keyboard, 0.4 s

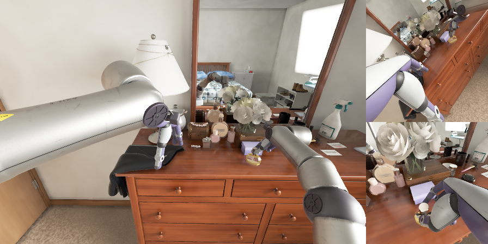R 373 467 673, -47 83 32, 63 6 77, 6, tips 16 30 136, 24 73 138, 6 31 79, -11 28 71. L -42 281 399, 0 100 0, -38 0 -92, 106, tips 17 12 136, 28 -115 137, 5 -116 138, -18 -116 134. Camera 561, 0 42 91, 100 0 0

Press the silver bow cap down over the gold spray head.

R> a1 f5 x6
